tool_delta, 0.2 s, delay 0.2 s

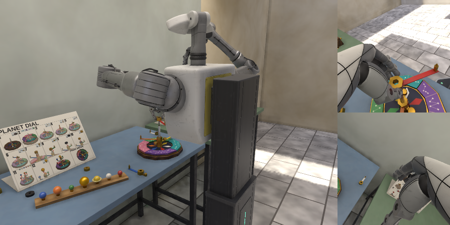R 153 90 1577, 0 100 0, -79 0 61, 104, tips 9 -10 133, 25 112 135, 7 113 135, -11 113 131. L -66 396 1379, 16 92 -35, -92 2 -38, 25, tips 15 -30 134, 26 -71 136, 7 -71 135, -11 -46 60. Base. Camera 611, 0 26 97, 100 1 0

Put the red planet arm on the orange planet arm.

R501500500500500500500 L491500523500500500485t499483495i498509497m500507498r500501501 B500500500
